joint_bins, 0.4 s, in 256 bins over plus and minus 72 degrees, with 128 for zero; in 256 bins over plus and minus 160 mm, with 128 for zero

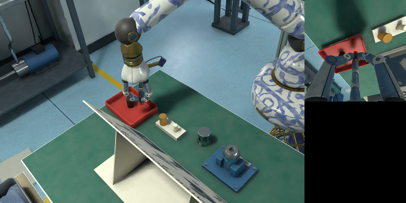R joints 37 45 34 74 -25 69 -54, 591 -156 930, -1 1 -100, 60 80 0, 8, tips 0 -12 146, 11 6 145, -10 6 146. Torso joints 493. Camera 823 553 1616, -26 -67 -69, -89 44 -10

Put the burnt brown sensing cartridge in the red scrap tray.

128 130 127 125 128 129 126 0 128 128 128 128 128 128 128 128 128 128
